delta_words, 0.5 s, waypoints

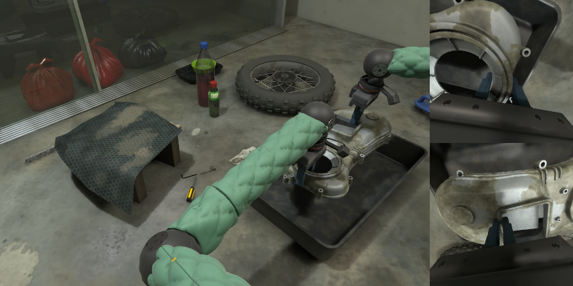R 452 636 896, -8 99 7, -69 -1 -72, 8. L 246 691 685, -1 100 -2, -68 -3 -73, 38. Camera 870, -2 63 78, 100 3 0

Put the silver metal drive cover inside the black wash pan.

R right 4 down 99 near 2 tipaway 0 close 8 L right 9 down 101 away 1 tipaway 1 cw 1 tipright 1 close 37
